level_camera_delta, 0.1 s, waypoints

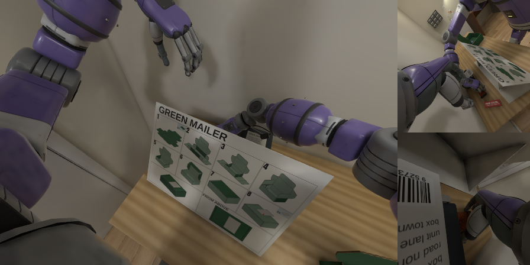R 88 490 337, -13 94 32, -93 0 -38, 45, tips 14 5 124, 14 86 125, 7 43 75, -10 41 66. L -55 161 345, 8 99 12, -82 0 58, 62, tips 15 -8 124, 21 -85 126, 4 -85 125, -13 -86 121. Base. Head 25 52. Camera 1304, 0 79 62, 100 0 0

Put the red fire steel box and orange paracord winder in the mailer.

R501502500500500500478t501514500i502486500m500500497r500500498 L500500500500499500501t500500500i500500500m500500501 B500499500 E495500
